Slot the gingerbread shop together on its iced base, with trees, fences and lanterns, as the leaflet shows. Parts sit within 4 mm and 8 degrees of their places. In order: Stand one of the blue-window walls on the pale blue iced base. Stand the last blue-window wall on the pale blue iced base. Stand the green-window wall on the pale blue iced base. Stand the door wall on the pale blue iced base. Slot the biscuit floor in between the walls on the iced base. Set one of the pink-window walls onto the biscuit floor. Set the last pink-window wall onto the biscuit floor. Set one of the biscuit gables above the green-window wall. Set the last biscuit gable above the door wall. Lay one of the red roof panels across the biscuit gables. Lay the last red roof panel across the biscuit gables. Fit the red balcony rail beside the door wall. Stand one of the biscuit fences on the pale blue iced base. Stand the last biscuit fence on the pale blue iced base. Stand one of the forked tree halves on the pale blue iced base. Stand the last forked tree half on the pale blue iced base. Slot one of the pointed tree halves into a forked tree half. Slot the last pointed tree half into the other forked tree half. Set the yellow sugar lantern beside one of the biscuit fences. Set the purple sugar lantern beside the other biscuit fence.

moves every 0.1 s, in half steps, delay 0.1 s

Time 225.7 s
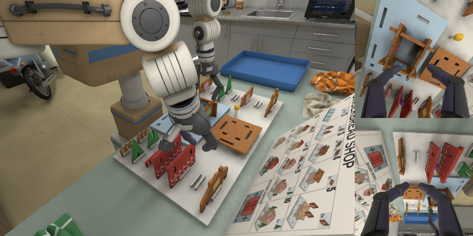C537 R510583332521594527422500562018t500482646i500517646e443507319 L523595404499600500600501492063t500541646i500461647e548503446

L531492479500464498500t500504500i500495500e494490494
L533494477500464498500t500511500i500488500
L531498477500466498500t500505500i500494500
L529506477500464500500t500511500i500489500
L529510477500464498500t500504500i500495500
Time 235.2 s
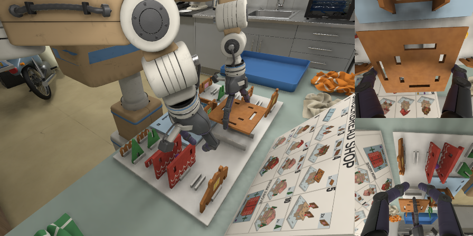C537 R510583332521594527422500562018t500482646i500517646e443507319 L548598382515598488564500577127t500584640i500416640e545510441

L483480518500522502500
L481488523500528502500
L479492525500530500500e512488516
L477494525500532500500
L477494525500532500500
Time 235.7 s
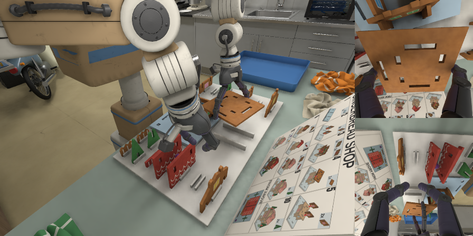C537 R511583332521594527421500562018t500482646i500517646e443506319 L543595387511598485581500559127t500584640i500416640e549506446

L479496523500530500500
L479494521500530500500
L479494523502530500500
L479494525502530502500
L479494523500530502500
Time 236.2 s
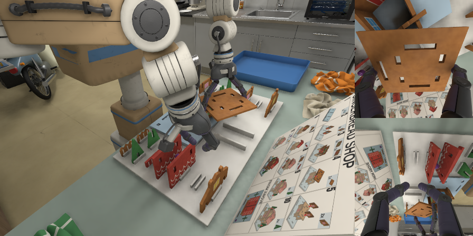C537 R511583332521594527422500562018t500482646i500517646e443507319 L537595392507598483594499535127t500584640i500416640e552505450

L479494523500530500500
L477494523500530500500
L477496523500530500500
L477498523500530500500e504492510
L475498523500530500500
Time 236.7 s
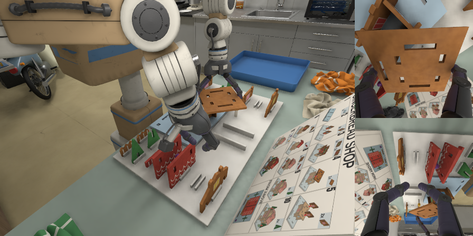C537 R511583332521594527422500562018t500482646i500517646e443507319 L531594398502598482600499509127t500584640i500416640e554503454

L473498523500530502500
L473500523500530502500
L473502523502530500500
L475504523502530500500
L473504521500532500500
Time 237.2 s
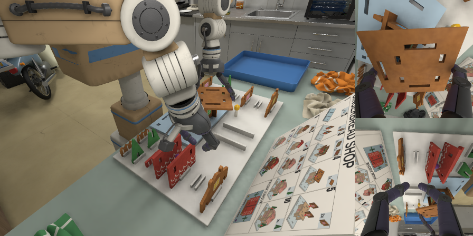C537 R511583332521594527422500562018t500482646i500517646e443507319 L525595403497598482598500482127t500584640i500416640e555503455

L473502523500532500500
L473502523500530500500
L473502521500530500500
L475502521500530502500
L475502521500530502500
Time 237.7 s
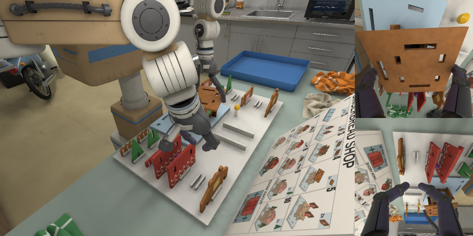C537 R511583332521594527422500562018t500482646i500517646e443507319 L518597408492598484589500455127t500584640i500416640e555503456

L477502521500526500500
L477504519500524500500
L482508514500520500500e498502496
L488514510500512500500
L496516506500506500500
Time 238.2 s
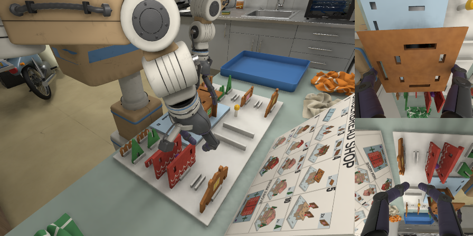C537 R510583332521594527422500562018t500482646i500517646e443507319 L513599412489598485579500439127t500584640i500416640e555504455

L498516504
L498512502
L498508502
hold
hold
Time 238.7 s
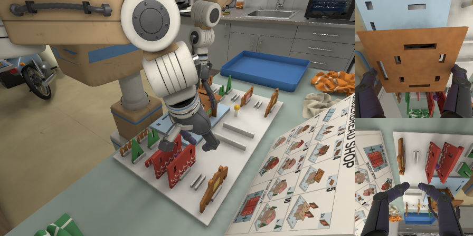C537 R511583332521594527422500562018t500482646i500517646e443507319 L513603412489598486579500438127t500584640i500416640e555507455

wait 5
L498498502
hold
hold
hold
hold
L498498500
L498500500
L496500500
L496500500500498498500
hold
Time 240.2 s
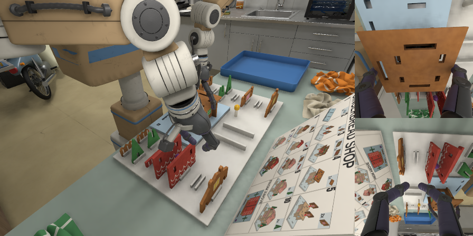C537 R511583332521594527422500562018t500482646i500517646e443507319 L513603412489598486579500438127t500584640i500416640e554508454

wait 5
L498498502
hold
L498500502
L498502502
L498504504
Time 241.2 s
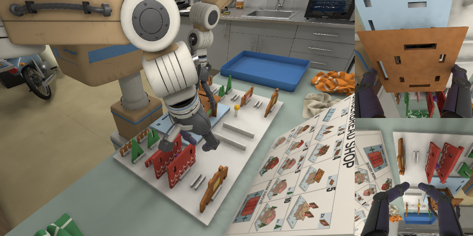C537 R511583332521594527422500562018t500482646i500517646e443507319 L513604412490598486579499439127t500584640i500416640e554508453

L500504504
L500502502
L500502502
L498502502
L498502502
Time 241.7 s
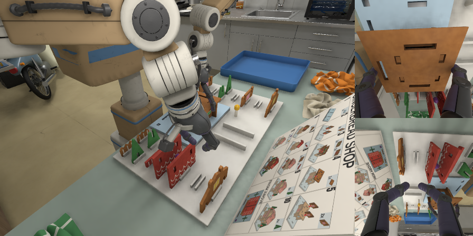C537 R511583332521594527422500562018t500482646i500517646e443507319 L513606412490598486579500439127t500584640i500416640e554509453

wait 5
Lt500488505i500519507
Lt500499500i500500501
Lt500502498i500498498
hold
hold
hold
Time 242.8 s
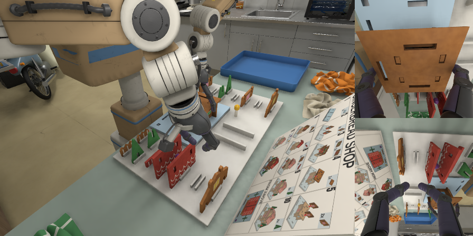C537 R511583332521594527422500562018t500482646i500517646e443507319 L513606412490598486579499439127t500587638i500413638e554510453

Lt500511492i500489494
Lt500513490i500487492
Lt500510492i500490494
Lt500502498i500498498
Lt500499501
hold
Lt500499501
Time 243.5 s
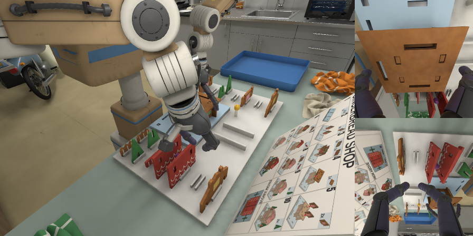C537 R511583332521594527422500562018t500482646i500517646e443507319 L513606412490598486579499439127t500597630i500405633e554510453

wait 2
R498492504 L500492502
R500480504e508490504 L500480502i500498499e508510512
R500462504e508480504 L498464502e510510518
R498448504e508472504 L498450504e508500516
R498448502e506466504 L498448504e504488514
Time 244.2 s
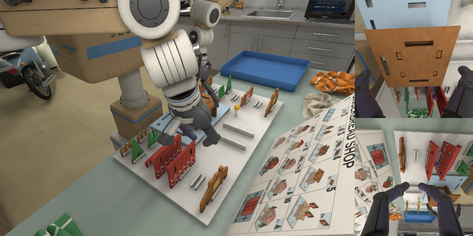C537 R511578332521594527421500562018t500482646i500517646e443505319 L513601412489598485579499439127t500597630i500403632e555511455

R498454502e508466506 L498454502e502484510
R496456504e508466506 L500456502e500486508
R498456504e508466504 L500456502e500488508
R498468502e508472504 L498468502e498494508
Le498508506
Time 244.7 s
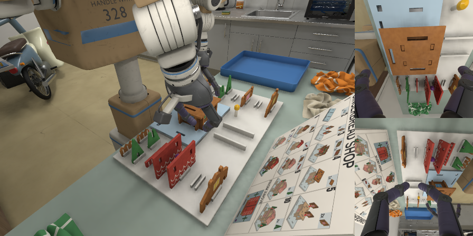C537 R511566332521594527422500562018t500482646i500517646e444494319 L513589412489598486579500439127t500597630i500403632e556507458

R498494504 L498494502
hold
hold
hold
L510498508t500496504i500506503e506490510
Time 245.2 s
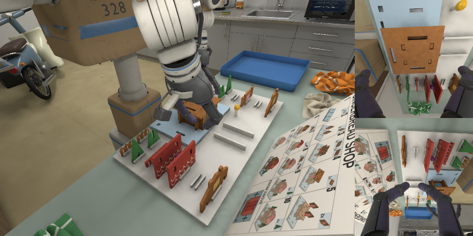C537 R511566332521594527421500562018t500482646i500517646e444494319 L513589412490598486579499439127t500597630i500403632e556508458

L526500515t500490509i500512508e512476518
L551502525502500498500t500488509i500512508e521462533
L569502534504500498500t500486509i500511508
L583500540504500498500t500486508i500512508
L587504546504500496500i500512507e522486559
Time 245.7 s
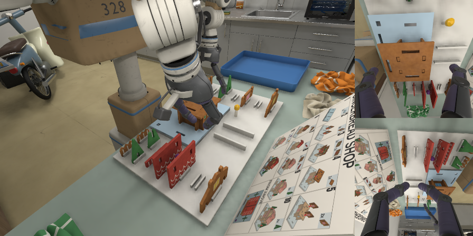C537 R511566332521594527422500562018t500482646i500517646e444494319 L527590418491599488579500439127t500580643i500417642e561502467

L591502545504500496500t500492504i500513505
L589504544506500496500t500494501i500513502
L587506546506500496500t500494501i500512501
L587512548506500494500t500495500i500512500
L585522546506500494500t500494500i500511500
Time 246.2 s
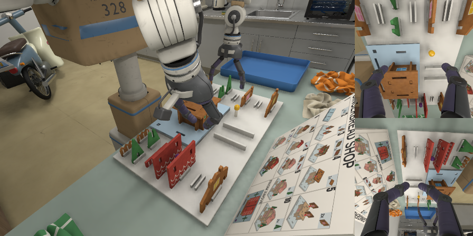C537 R511566332521594527422500562018t500482646i500517646e444494319 L550592429494600492579500439115t500569647i500437647e564500481

L583532542506500494500t500491500i500511500
L579538542506500494500t500491500i500511500
L579538542506500494500t500491500i500511500
L567538536506500494500t500493500i500511500
L551538529504500494500t500493500i500511500
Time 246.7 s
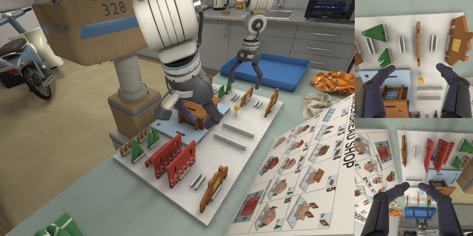C537 R511566332521594527422500562018t500482646i500517646e444494319 L571602439498600497579500439086t500556647i500453647e564503486

L531538519504500494500t500492500i500512500
L514532510t500491500i500512500
L504530504t500491500i500512500
L498530502t500491500i500512500
L496530500t500492500i500512500
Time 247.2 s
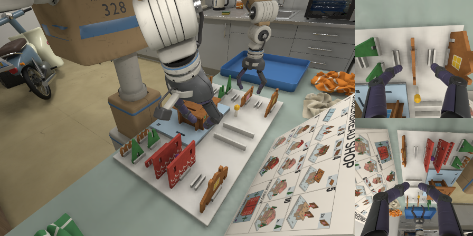C537 R511566332521594527422500562018t500482646i500517646e444494319 L576611442500600499579500439057t500543647i500470647e564509484

L498526500t500489500i500511500
L498518500t500488500i500506500
L496510502t500488500i500504500
L496502500t500487500
Lt500496499i500506499
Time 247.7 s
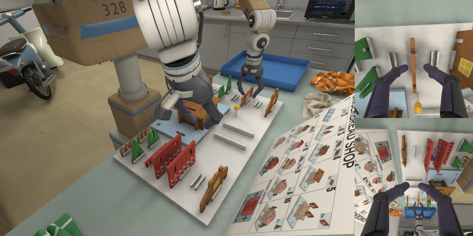C537 R511566332521594527422500562018t500482646i500517646e444494319 L576616442500600499579499439030t500526647i500480647e563512482

Lt500491496i500516494
Lt500496499i500504499
Li500496501
Lt500500502
L498498502
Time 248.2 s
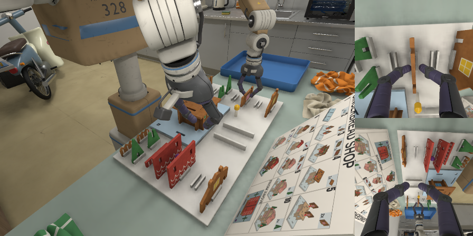C537 R511566332521594527422500562018t500482646i500517646e444494319 L576616442500600499579499439019t500519646i500484646e563512482

hold
hold
L496496502t500498499i500503499
Lt500492497i500511496
L496496502t500495500i500505500
hold
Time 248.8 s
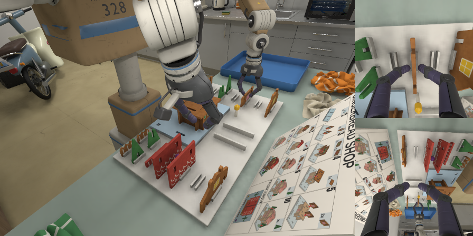C537 R511566332521594527422500562018t500482646i500517646e444494319 L576616442500600499579499439010t500514644i500488644e563512483

Lt500499502i500500502
Lt500496501i500503501
Lt500495500i500504500
Lt500494500i500505500
Lt500497499i500504499
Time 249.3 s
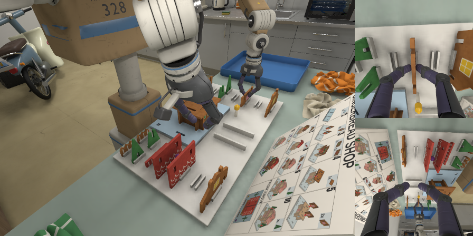C537 R511566332521594527422500562018t500482646i500517646e444494319 L576616442500600499579499439006t500511647i500489647e563512483

Lt500489495i500516492
Lt500482489i500528483
Lt500478487i500533479
hold
hold
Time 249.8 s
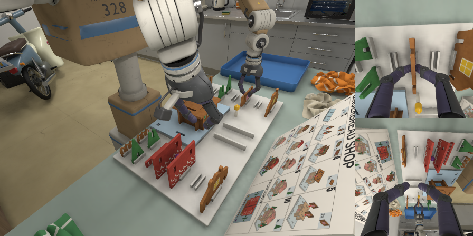C537 R511566332521594527422500562018t500482646i500517646e444494319 L576616442500600499579499439002t500509645i500491646e563512483

Lt500479488
hold
L496496500
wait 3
L496492502
L496488502
L498478500
L498468500e504478496
L498454502
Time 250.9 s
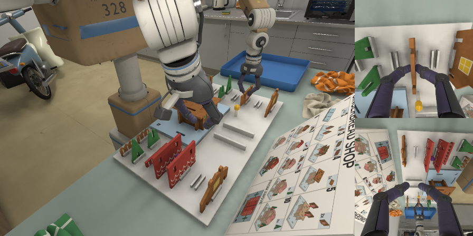C537 R511566332521594527422500562018t500482646i500517646e444494319 L576614442500600499579499439002t500509645i500491646e563509484

L498442502
L496430502
L494422502
L488430496500494502500
L480442489500486502500
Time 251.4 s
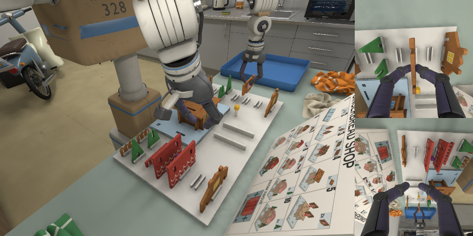C537 R511566332521594527422500562018t500482646i500517646e444494319 L575598442501600499579499439002t500509645i500491646e565499488

L467462481502476502500
L455476475502470502500
L449484469500466502500
L449488469500464502500
L449490471500464502500
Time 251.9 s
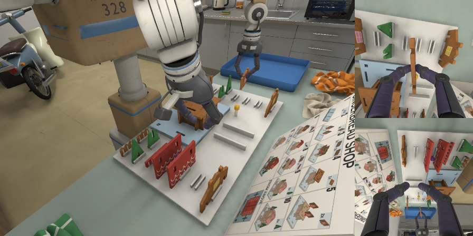C537 R511566332521594527422500562018t500482646i500517646e444494319 L566590436500600499592500460002t500509645i500491646e565498484

L449490471500464502500e495490464
L449488471500464502500
L451486471500464502500e495486460
L449488471500464502500
Re506500502 L449488471500466502500e491486458
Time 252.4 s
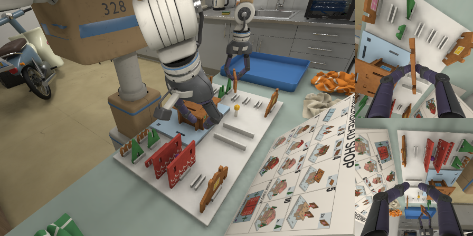C537 R511566332521594527422500562018t500482646i500517646e444494319 L553588428499600499600501491002t500509645i500491646e563496476

L447490471500464502500
L449490471500464502500
L445492470500464502500e485492454
L443494470500464502500
L443496468500466502500
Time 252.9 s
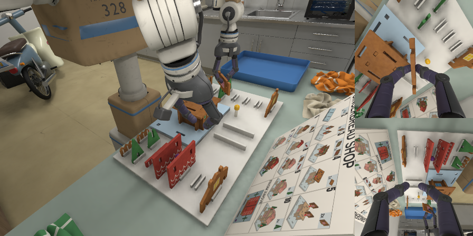C537 R511566332521594527422500562018t500482646i500517646e444494319 L540587420498600498598502522002t500509645i500491646e560494465

L439498466498464502500e481506451
Re508504504 L439498466500464502500
L439498464500464502500e471500447
R496500502 L439500466500464502500e469496447
L441496466498464500500
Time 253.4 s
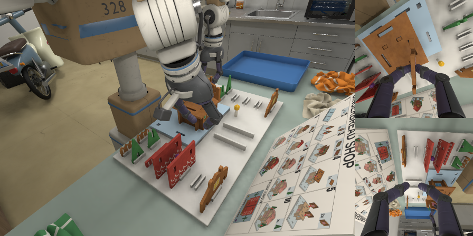C537 R511566332521594527422500562018t500482646i500517646e444495319 L525587410497600498585503552002t500509645i500491646e553494451

L441498466498464500500
L441502466500466502500
L445502470500468502500
L455506477498474502500
L470512485498484500500
